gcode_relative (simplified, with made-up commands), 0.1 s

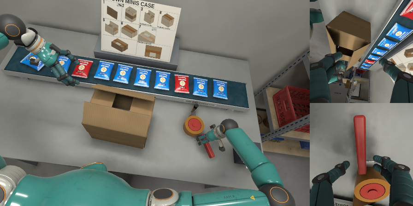R 403 -485 830, 6 4 -100, -43 90 1, 55, tips 0 -37 145, 12 36 147, -12 36 146. L 501 157 1132, 5 -55 -84, 97 22 -9, 89, tips 0 54 145, 12 -53 146, -12 -53 147. Base. Camera 92 -134 1745, 47 -5 -88, 11 -99 11

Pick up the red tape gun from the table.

T1 G91 G1 X0.5 Y0.5 Z-2.2 A0.0 B0.0 C0.0 S55.9
T2 G91 G1 X0.0 Y0.0 Z0.0 A0.0 B0.0 C0.0 S89.8
